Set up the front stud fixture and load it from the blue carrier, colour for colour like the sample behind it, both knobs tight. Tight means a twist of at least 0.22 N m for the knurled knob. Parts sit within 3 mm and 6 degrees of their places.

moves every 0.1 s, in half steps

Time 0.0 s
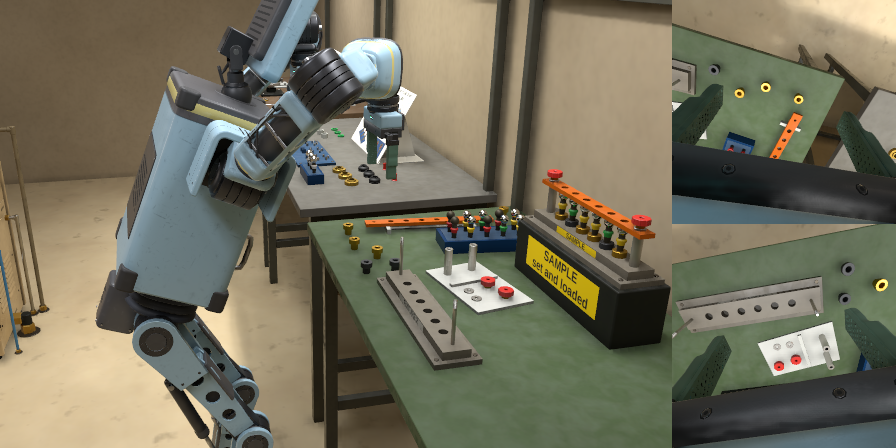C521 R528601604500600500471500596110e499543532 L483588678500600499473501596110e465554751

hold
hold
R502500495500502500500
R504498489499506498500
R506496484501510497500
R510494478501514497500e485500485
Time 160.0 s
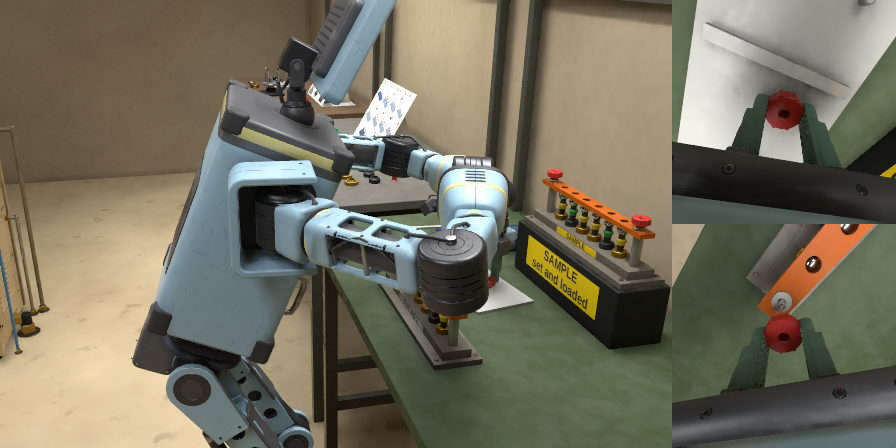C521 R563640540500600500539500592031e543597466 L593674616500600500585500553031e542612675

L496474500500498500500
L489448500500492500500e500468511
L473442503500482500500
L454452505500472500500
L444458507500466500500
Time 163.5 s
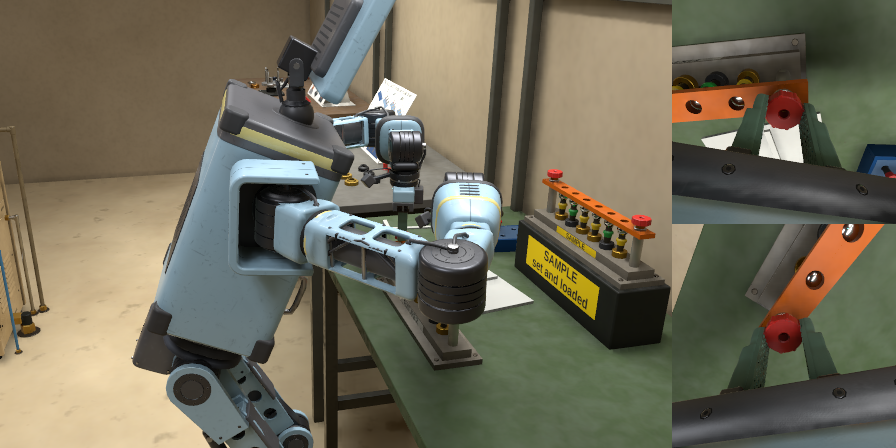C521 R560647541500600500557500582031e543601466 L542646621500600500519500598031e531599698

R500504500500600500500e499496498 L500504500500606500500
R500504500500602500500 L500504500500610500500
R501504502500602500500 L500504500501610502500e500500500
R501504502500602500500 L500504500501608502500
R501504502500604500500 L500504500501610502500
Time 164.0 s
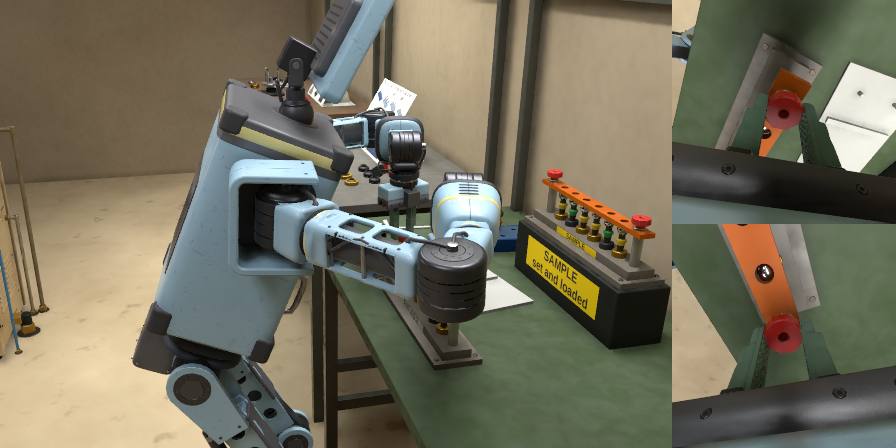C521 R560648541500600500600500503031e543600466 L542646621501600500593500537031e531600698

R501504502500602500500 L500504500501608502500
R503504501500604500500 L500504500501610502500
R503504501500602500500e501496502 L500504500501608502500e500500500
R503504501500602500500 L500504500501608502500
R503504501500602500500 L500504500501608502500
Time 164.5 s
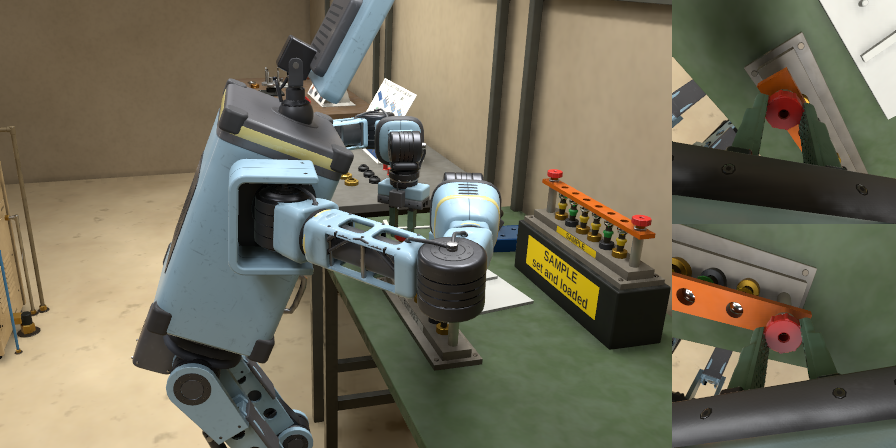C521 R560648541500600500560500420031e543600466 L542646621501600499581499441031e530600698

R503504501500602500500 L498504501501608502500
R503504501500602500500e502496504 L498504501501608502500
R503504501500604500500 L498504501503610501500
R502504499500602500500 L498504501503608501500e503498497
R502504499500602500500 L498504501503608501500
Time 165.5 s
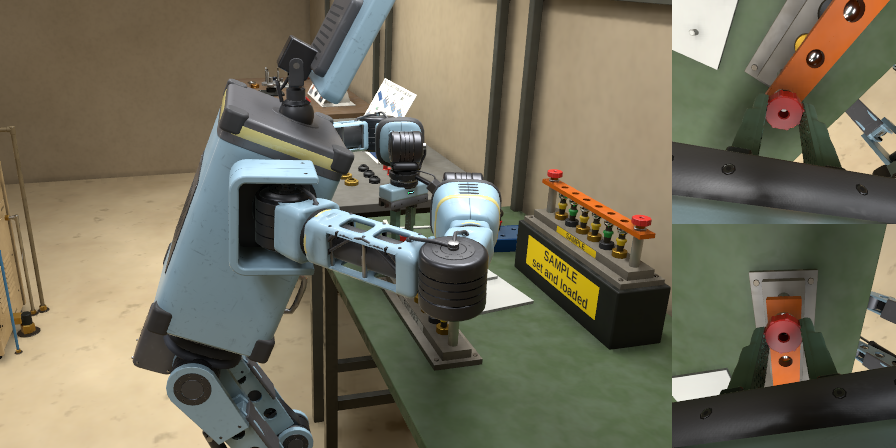C521 R560648541500600500406500467031e543600467 L542647621500600499413500451031e531602698

R502504499500562500500 L498504501502564499500
L498504501502524499500
hold
hold
R502504499500502500511 L498504501502502499511
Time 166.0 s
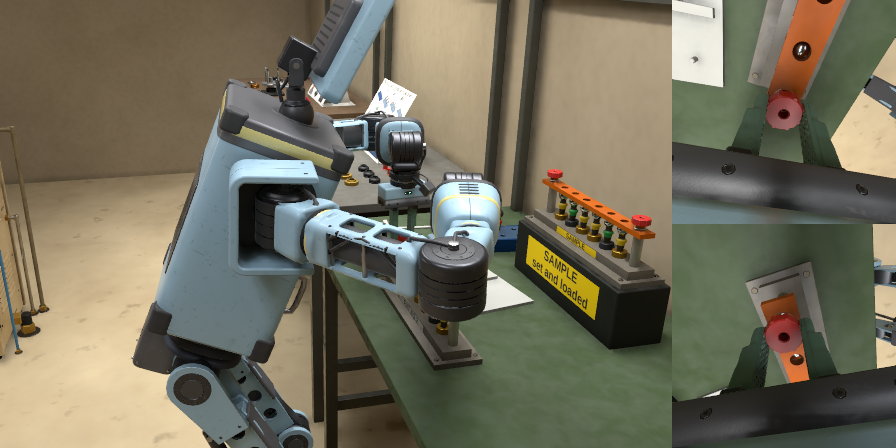C521 R560648541500600500401500485031e544600467 L542647621500600499405500468031e531602698

hold
L500504500502500499500
hold
R500500500500492500500 L500500500500492500500
R500500500500456500500 L500500500500456500500
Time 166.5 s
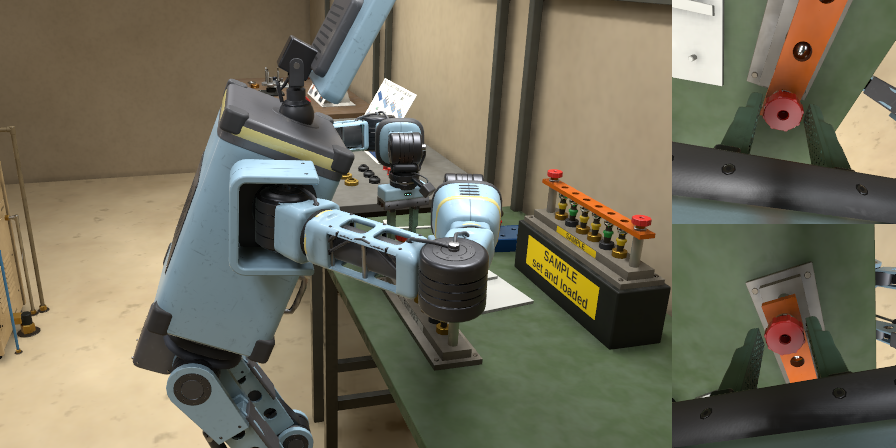C521 R561648541500600500402500479042e543600467 L541647621500600500407500463042e531602698

R500500500500418500500e499494498 L500500500500418500500
R500500500500398500500 L500500500500400500500
R500498500500396500500 L500500500500396500500
R499500498500394500500 L500500500500394500500e500494500
R500500500500394500500 L500500500500394500500
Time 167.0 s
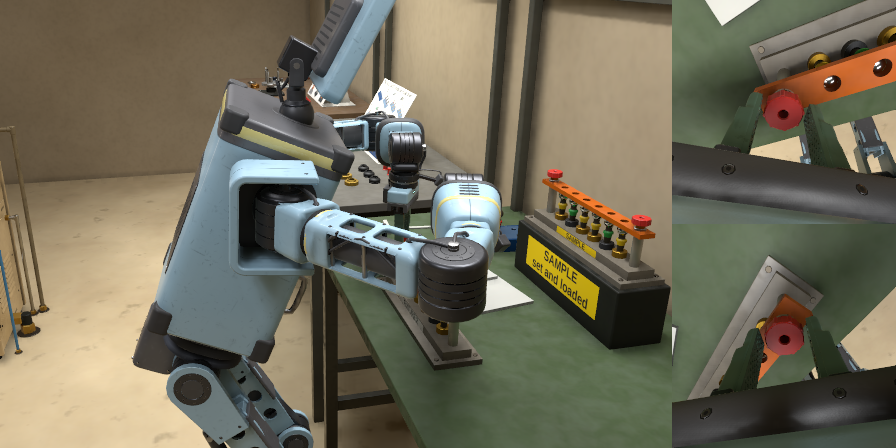C521 R561648541500600500450500413042e543600466 L542647621500600500465500406042e531602698

R500500500500394500500e500498500 L500500500502394499500
R500502500500396500500 L501500502502394499500
R500500500500394500500 L501500502500394500500
R500500500500394500500 L500500500499394498500e499494503
R500500500500396500500e500496500 L499500498500396500500
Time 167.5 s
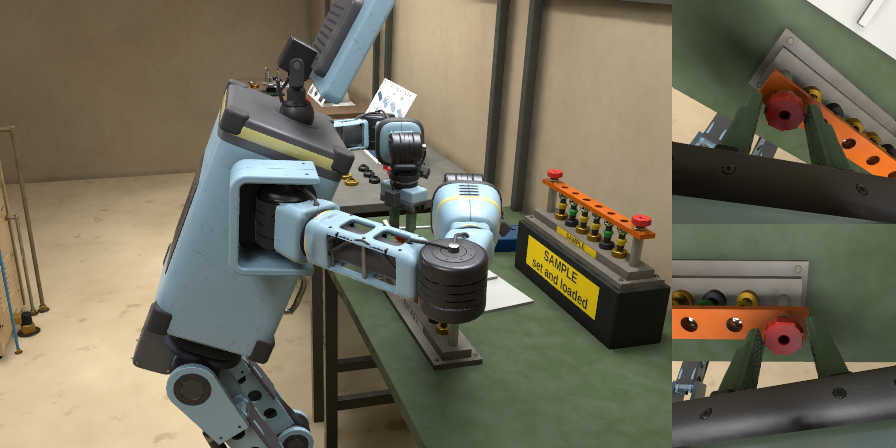C521 R561648541500600500545500410042e543600466 L542647621500600500559500419042e531601698

R500502500500394500500 L500500500500396500500
R500500500500396500500 L500500500500396500500
R500500500500396500500 L500500500500394500500
R500500500500396500500e500498500 L500500500500396500500
R500500500500396500500 L500500500500396500500e500492500
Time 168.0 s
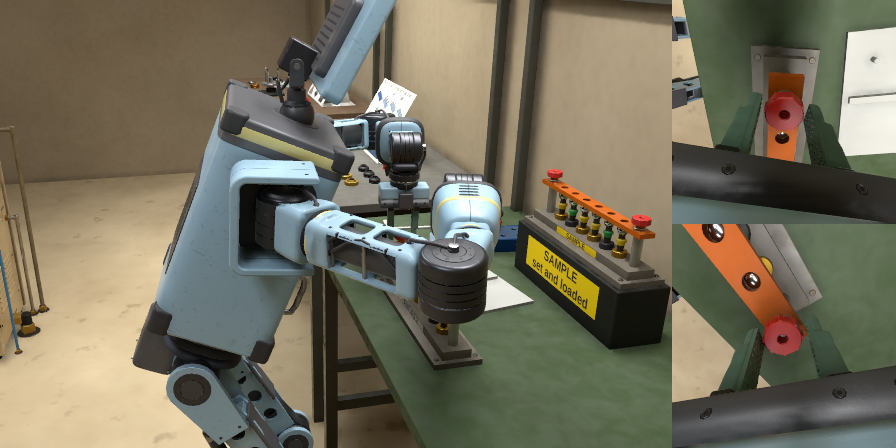C521 R561648541500600500600500497042e543600466 L542647621500600500599500514042e531601698

R500500500500394500500 L500500500500396500500
R500500500500394500500 L500500500500394500500
R500502500500396500500 L500502500500394500500
R500500500500396500500e499496498 L500500500500396500500
R500500500500394500500 L500500500500396500500e500492500
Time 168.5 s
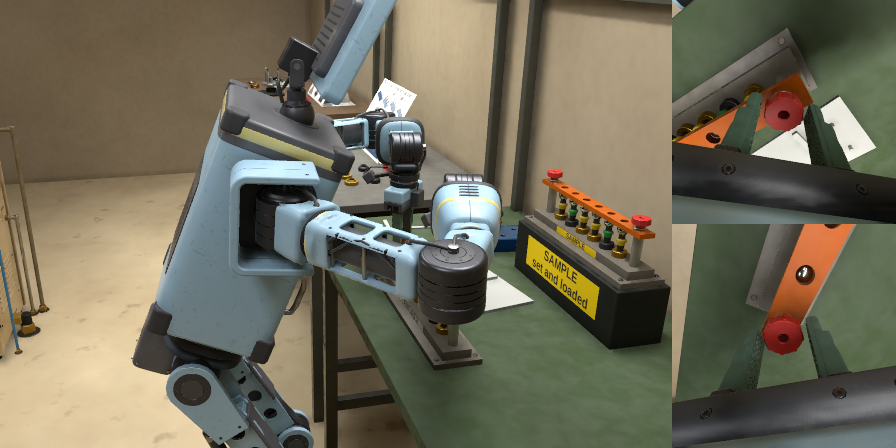C521 R561648541500600500558500582042e543601466 L542647621500600500543500590042e531600698

R500500500500394500500 L500500500500394500500
R500500500500396500500 L500500500500396500500
R500500500500394500500 L500500500500394500500
R500500500500396500500e500498500 L500500500500394500500
R500500500500396500500 L500500500500394500500
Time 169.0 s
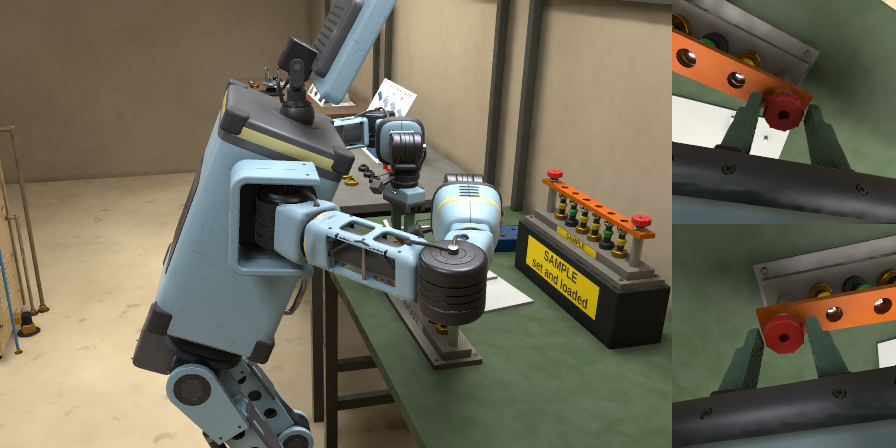C521 R561648541500600501465499594042e543601466 L542647621500600500449500586042e531599698

R500500500500396500500 L500500500500396500500e499490498
R500500500500402500500 L500500500502402499500
R500500500500438500500 L500500500502440499500
L500502500500478500500
hold
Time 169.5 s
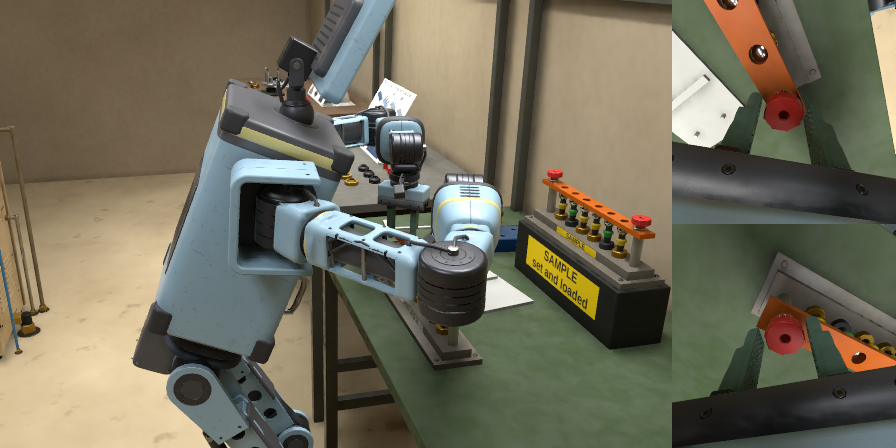C521 R561648541499600500420499559042e543601466 L542647621500600500411500545042e531598698

R500500500499500498460 L500500500499500498460
R500500500499500498460 L500500500500502500460
R500500500500500500465 L500500500500502500464
hold
R502500499500508500500 L500500500500506500500
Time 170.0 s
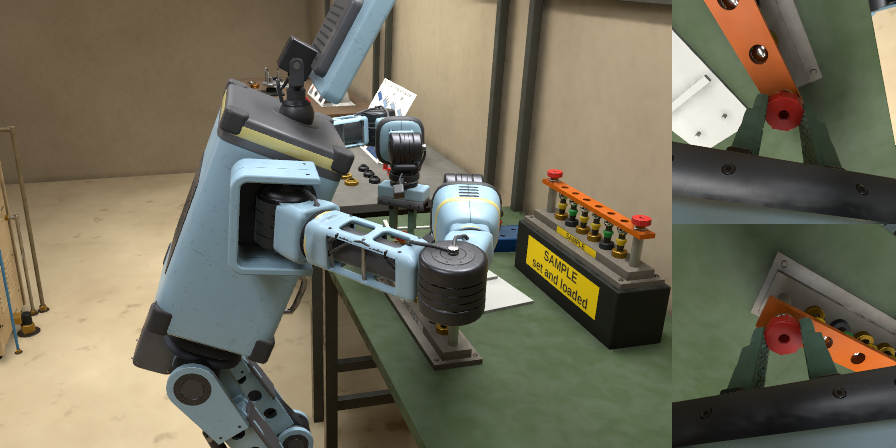C521 R560648541500600500419500559031e543601466 L542647621500600500411500545031e531598698

R502500499500544500500 L500500500500544500500
R502500499500584500500e500494500 L500500500500584500500
R502500499500602500500 L500500500501600502500
R502500499500606500500 L500500500501602502500
R502500499500606500500 L500500500500604500500e500500500
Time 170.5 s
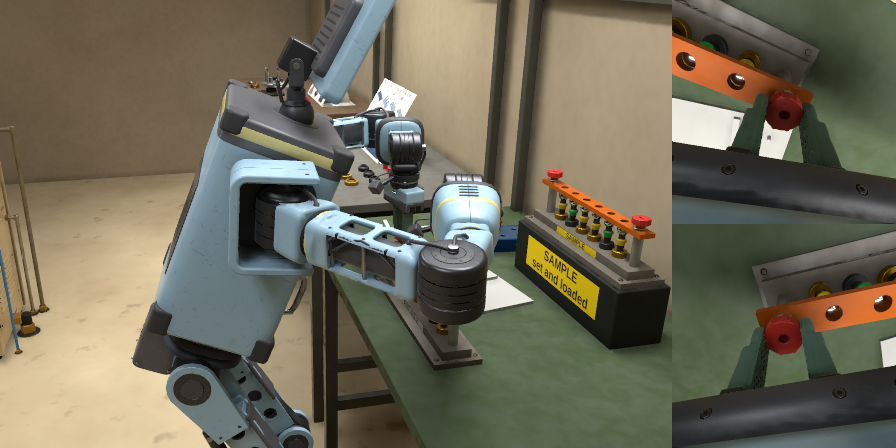C521 R560648541500600500486500599031e543601466 L542647621500600500470500595031e531599698

R502500499500606500500 L498500501501606502500
R502500499500608500500e500496500 L498500501501608502500
R502500499500606500500 L498500501501606502500
R502500499500608500500 L500500500501606502500
R502500499500606500500 L500500500501604502500e501498497
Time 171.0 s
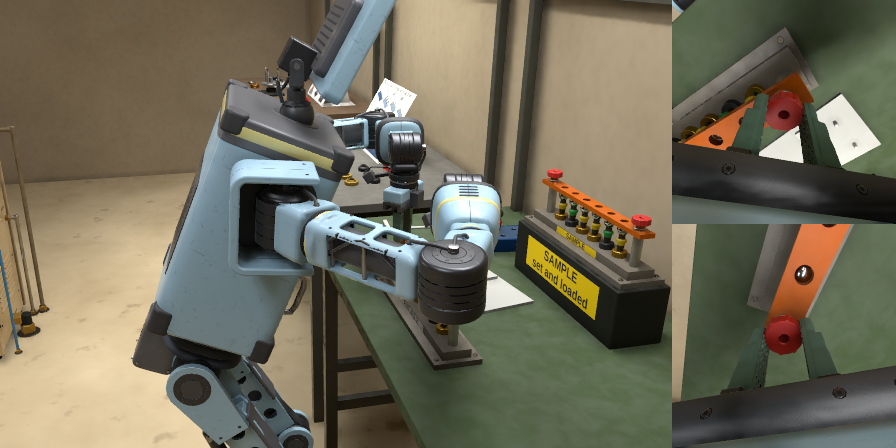C521 R560648541500600500575500566031e543601466 L542647621500600499563500578031e531600698

R502500499500606500500 L498500501501604502500
R502500499500608500500e500494500 L498500501501606502500
R502500499500606500500 L498500501501606502500
R502500499500604500500 L498500501503604501500
R502500499500606500500 L500500500503606501500
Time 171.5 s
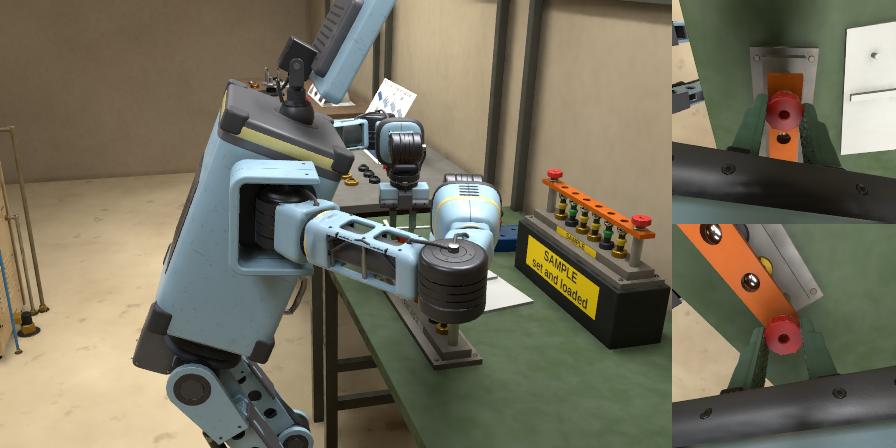C521 R560648541500600500597500475031e543601466 L542647621500600500600500491031e531601698

R502500499500606500500 L500500500501606502500e501496497
R502500499500606500500 L500500500500606500500
R502500499500606500500e500494500 L498500501500604500500
R502500499500606500500 L498500501501604502500
R502500499500606500500 L500500500501606502500
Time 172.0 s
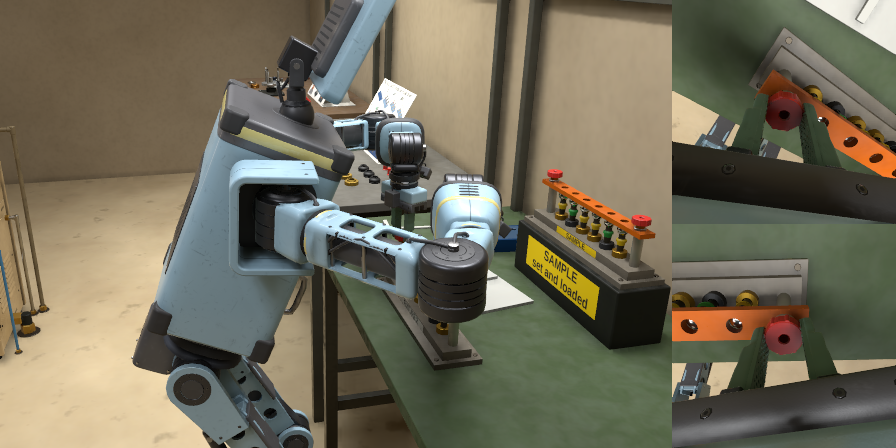C521 R560648541500600500532500405031e543600466 L542647621500600500548500412031e531601698

R502500499500606500500 L500500500500606500500
R502500499500606500500e500496500 L500500500500604500500e500496500
R502500499500606500500 L500500500502604499500
R502500499500606500500 L500500500500606500500
R502500499500606500500 L500500500500606500500
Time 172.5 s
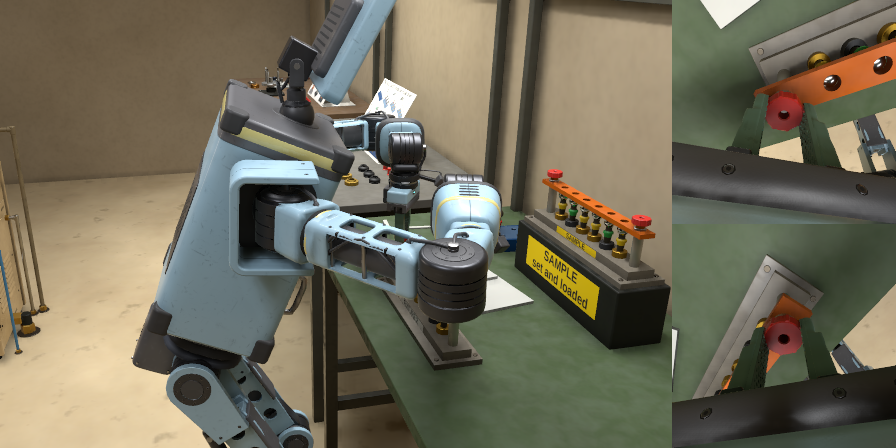C521 R560648541500600500439500421031e543600466 L542647621500600500453500412031e531602698

R502500499500606500500e499496498 L500500500500606500500
R502500499500606500500 L500500500500604500500
R502500499500598500500 L500500500500598500500e500496500
R502500499500562500500 L500500500500562500500
R502500499500522500500 L500500500500522500500
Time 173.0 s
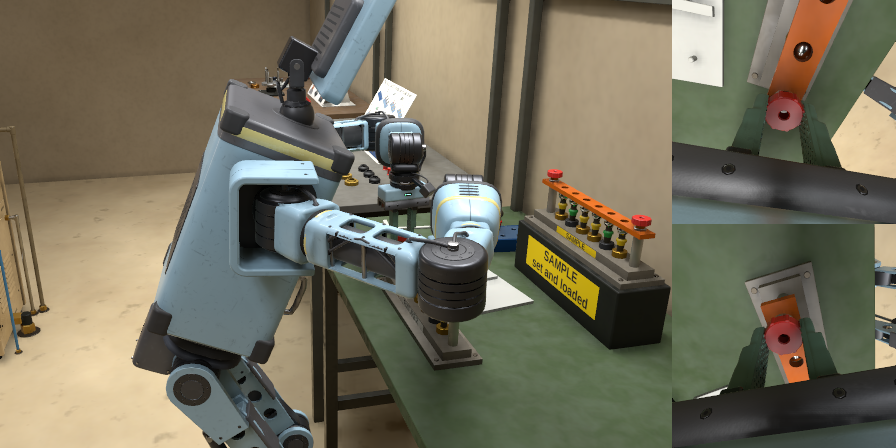C521 R560648541500600500401500484031e543600466 L542647621500600500405500468031e531602698

hold
hold
R502500499500500500511 L500500500500500500511
hold
hold
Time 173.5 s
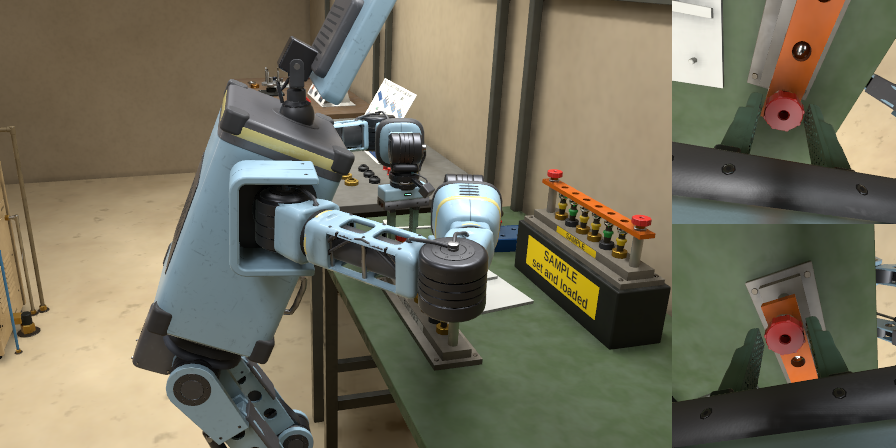C521 R561648541500600500401500485042e543600466 L542647621500600500405500469042e531602698

hold
R500500500500494500500 L500500500500492500500
R500500500500456500500 L500500500500456500500
R500500500500416500500 L500500500500418500500
R500500500500400500500e501496502 L500500500502400499500
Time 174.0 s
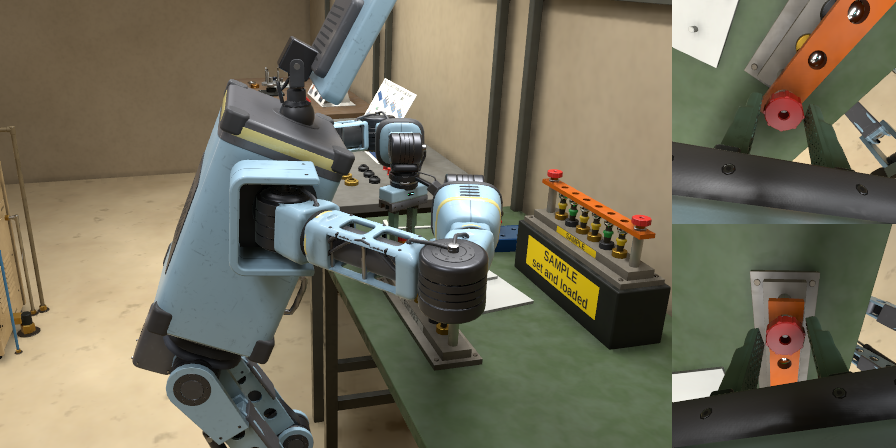C521 R561648541500600500416500446042e543600466 L542647621500600500425500433042e531602698

R500500500500396500500 L500500500502396499500
R500500500500394500500 L500500500500394500500
R498500501500396500500 L500500500500394500500e499494503
R500500500499396498500 L500500500500396500500
R500500500500394500500e499496498 L500500500499396498500
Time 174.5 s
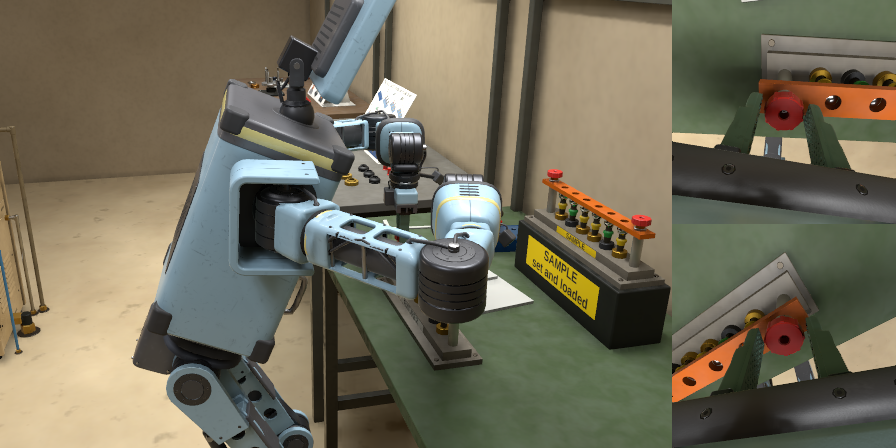C521 R561648541500600500487500401042e543600467 L542647621500600500504500400042e531601698

R500500500500394500500 L500500500500394500500
R500498500502396499500 L500500500500396500500
R500500500500396500500 L500500500500396500500
R500500500500396500500e500498500 L500500500500394500500e500492500
R500500500500396500500 L500500500500396500500
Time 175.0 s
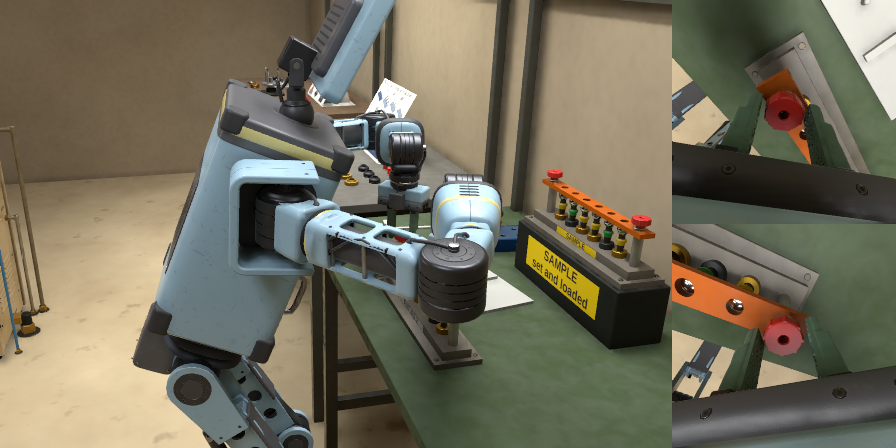C521 R561648541500600500576500435042e543600467 L542648621500600500586500448042e531601698

R500500500500396500500 L500500500500396500500
R500500500500394500500 L500500500500394500500
R500500500500394500500e499498498 L500500500500394500500
R500500500500396500500 L500500500500396500500
R500500500500396500500 L500500500500396500500e500492500
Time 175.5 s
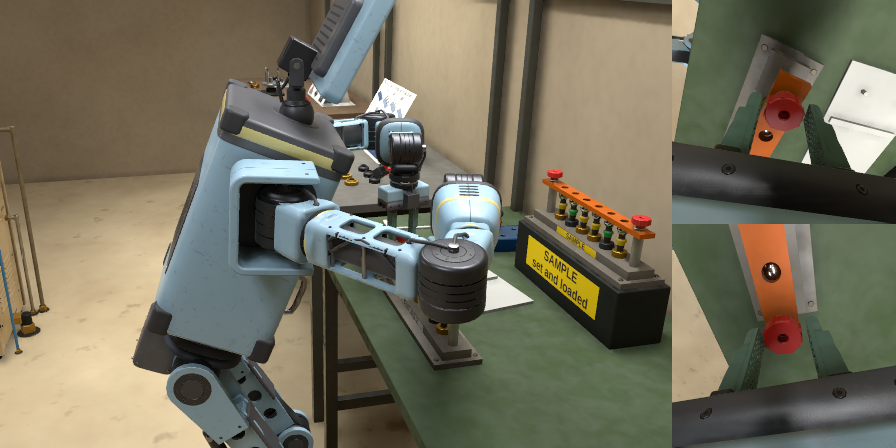C521 R561648541500600500593500536042e543600466 L542648621500600500586500551042e530601698

R500502500500394500500 L500500500500394500500
R500500500500396500500 L500498500500396500500
R500500500500396500500e500496500 L500500500500396500500
R500500500500394500500 L500500500500394500500
R500500500500394500500 L500500500500394500500e500492500
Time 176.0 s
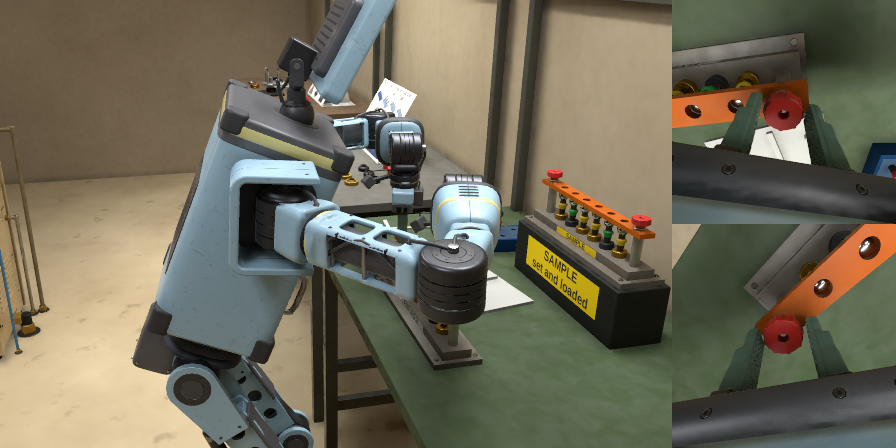C521 R561648541500600500522500598042e543601466 L542647621500600500505500600042e531600698

R500500500500396500500 L499500498500396500500
R500500500500396500500 L500500500500396500500
R500500500500396500500e500498500 L500500500500396500500
R500500500500396500500 L500500500500396500500
R500500500500402500500 L500500500500402500500
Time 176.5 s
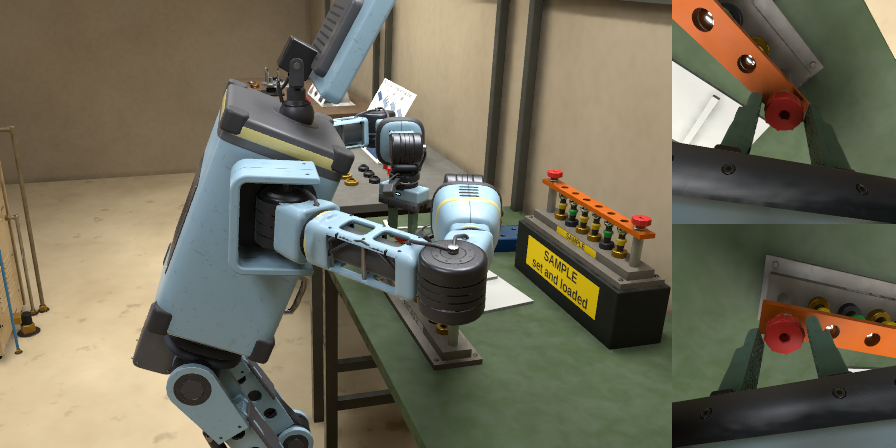C521 R560648541500600500431500573042e543601466 L542647621500600500420500560042e531599698

R500500500500438500500 L500500500500438500500
hold
R500500500
R500500500500500500460 L498500501500500500460
R500500500500500500460 L498500501500500500460
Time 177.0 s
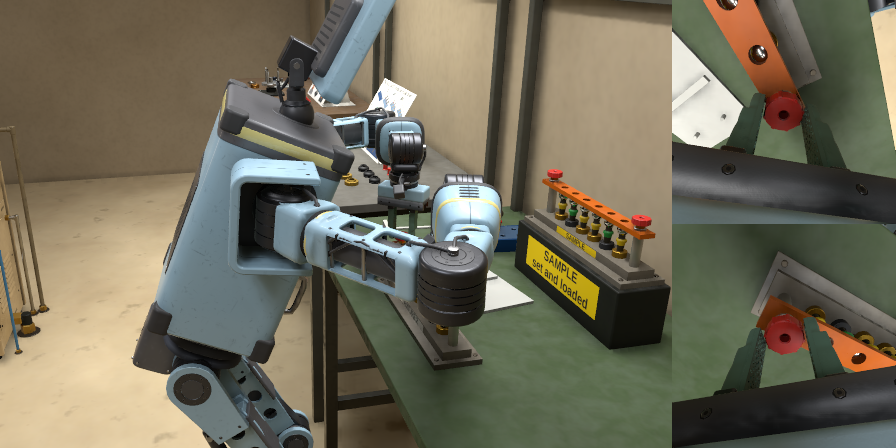C521 R561648541500600500419500559038e543601466 L542647621500600500411500545037e531599698

R500500500500500500462 L500500500500500500464e500492500
hold
R502500499500508500500 L500500500500508500500
R502500499500544500500 L500500500500544500500
R502500499498584501500e501492502 L500500500500584500500
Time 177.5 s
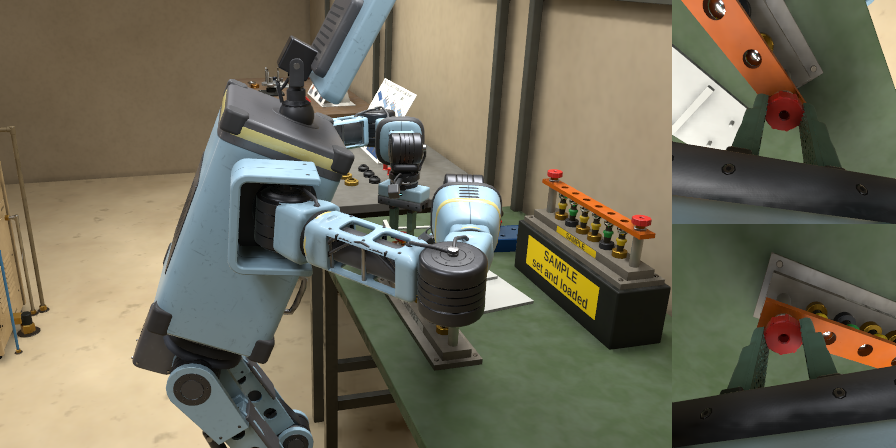C521 R560648541500600501434499575031e543602466 L542647621500600500423500563031e531599698

R502500499498602501500 L500500500500602500500
R502500499500606500500 L500500500500604500500
R500500500500606500500 L500500500500604500500
R500500500500606500500 L500500500500606500500
R500500500500606500500e502494499 L500500500500604500500e500498500
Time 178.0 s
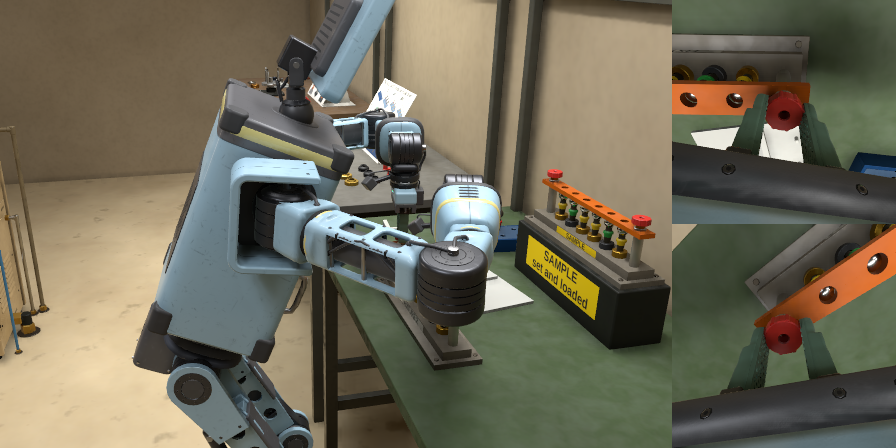C521 R560648541500600500526500597031e543601466 L542647621500600500510500600031e530600698

R500500500500604500500 L500500500500604500500
R500500500500604500500 L500500500500604500500
R500500500500606500500 L500500500501606502500
R500500500500604500500 L500500500501604502500
R500500500500604500500e501494502 L500500500500604500500e500498500
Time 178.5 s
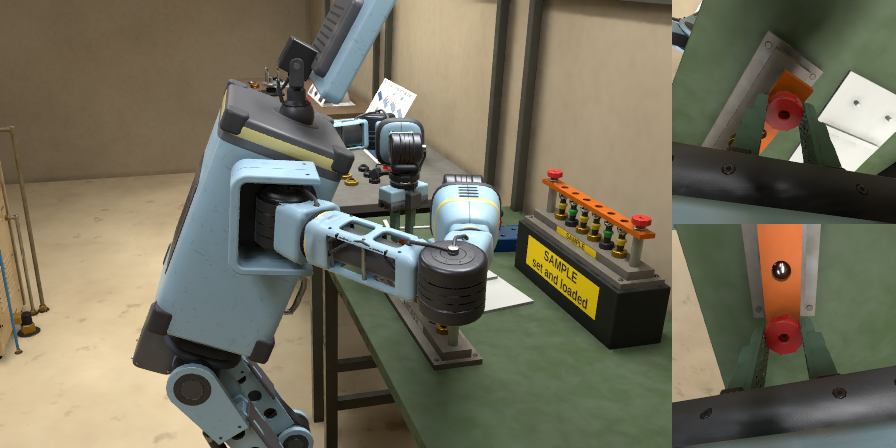C521 R560648541500600500591500541031e543601466 L542648621500600500583500556031e531601698

R500500500500604500500 L500500500500604500500
R503500501500606500500 L500500500501606502500
R503500501500606500500 L500500500501606502500
R503500501500604500500e501496502 L500500500501604502500
R503500501500604500500 L500500500500604500500
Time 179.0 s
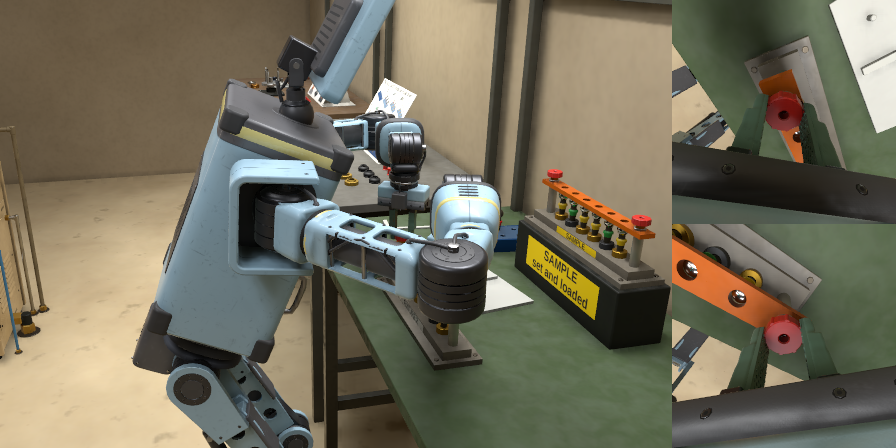C521 R560649541500600500580500439031e543601466 L542648621500600500589500454031e531601698

R503500501500606500500 L500500500501606502500
R503500501500606500500 L498500501501606502500e502496499
R502500499500606500500e499496498 L498500501501606502500
R502500499500606500500 L498500501501604502500
R502500499500606500500 L498500501501606502500
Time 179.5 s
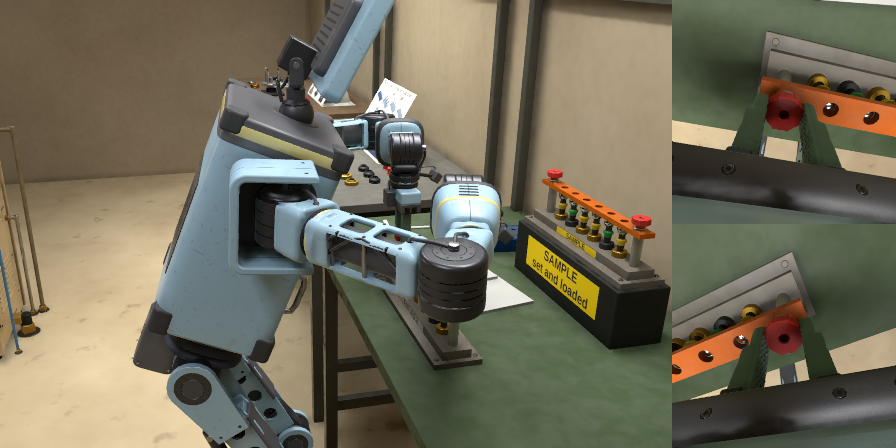C521 R560649541500600500493499400031e543600467 L542648621500600499511499401031e530601698

R502500499500606500500 L498500501503606501500
R502500499500606500500e499496498 L498500501503604501500
R502500499500606500500 L498500501503606501500
R502500499500606500500 L498500501502606499500
R502500499500606500500 L498500501502606499500e502496499
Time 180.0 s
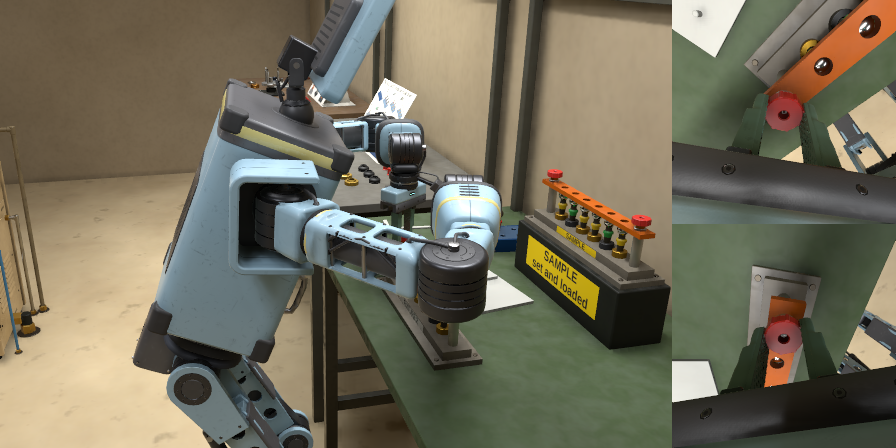C521 R560649541499600500413499450031e543600467 L542648621500600499423500436031e530603698

R502500499500598500500 L498500501502598499500
R502500499500562500500 L498500501502562499500
hold
hold
hold
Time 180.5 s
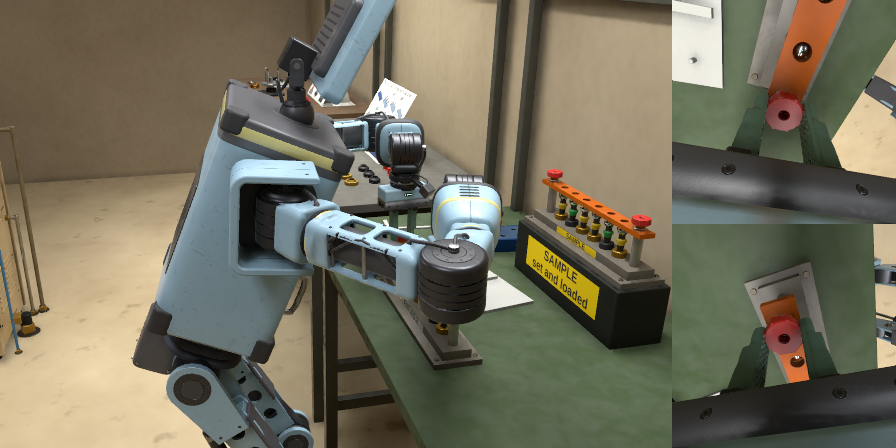C521 R560649541499600500401499485031e543601466 L542648621500600499405500468031e531602698

R502500499500500500511 L498500501502500499511
hold
L500500500
hold
R500500500500476500500e499492498 L501500502500476500500
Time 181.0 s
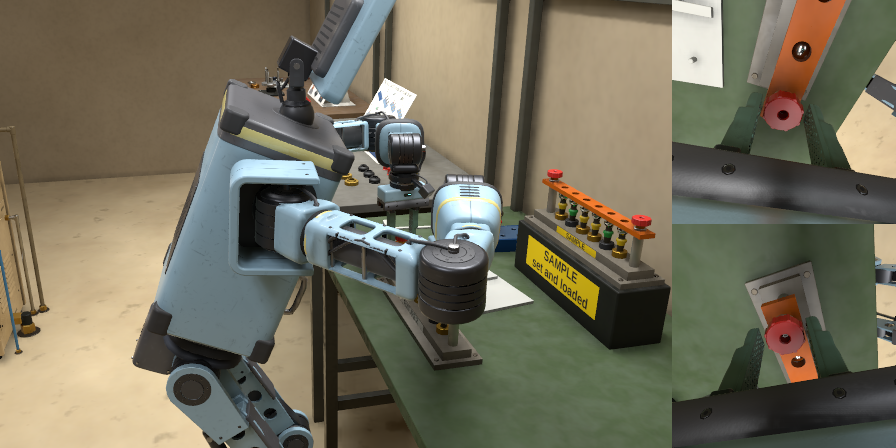C521 R561649541499600500401499483042e543601466 L542648621500600500406500467042e531602698

R500500500500434500500 L500500500500434500500
R500500500500406500500 L500500500500406500500
R500502500500396500500 L500500500500396500500
R500500500500394500500e499498498 L500500500500394500500e500494500
R500500500500394500500 L500500500500394500500
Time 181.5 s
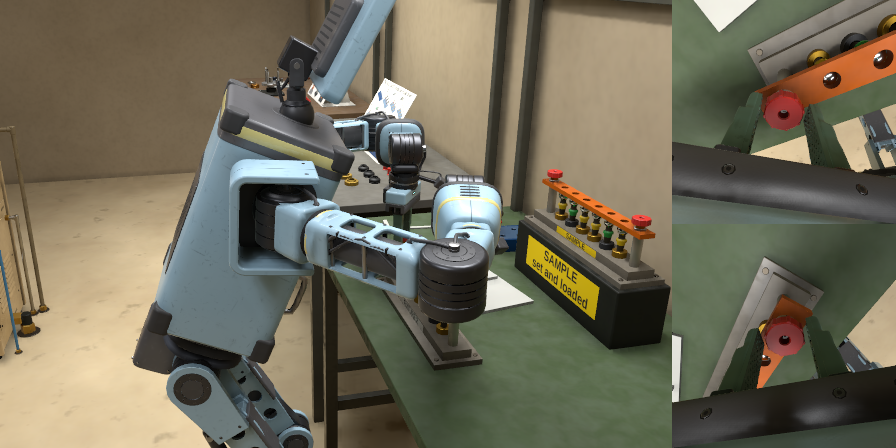C521 R561649541499600500450499413042e543600467 L542648621500600500466500406042e531602698

R500498500502396499500 L500500500500394500500
R500500500502394499500 L500500500500394500500
R500500500500394500500e500496500 L500500500502396499500e502494499
R500500500500394500500 L500500500502394499500
R500500500500396500500 L500500500499396498500
